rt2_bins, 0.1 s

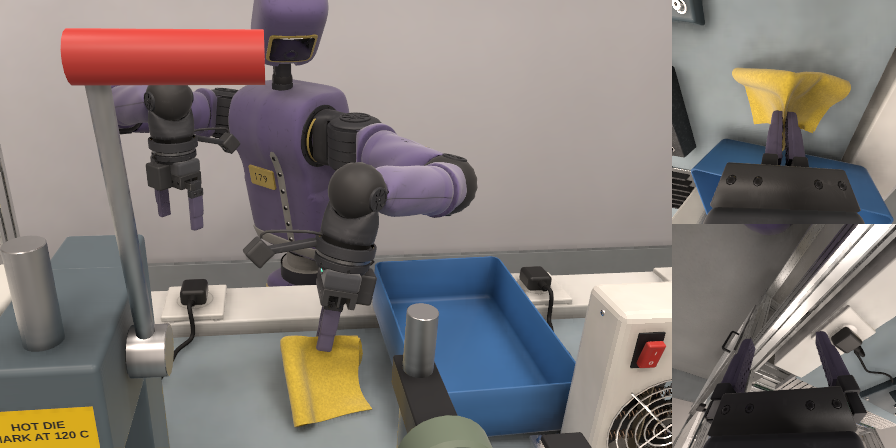R 355 46 110, 0 0 -100, 0 100 0, 68. L 414 384 66, 23 -5 -97, -70 -70 -13, 4. Camera 870 755 468, -72 -57 -40, -62 78 2

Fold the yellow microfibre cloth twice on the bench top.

0 128 128 128 128 128 128 0 130 129 133 138 117 129 232
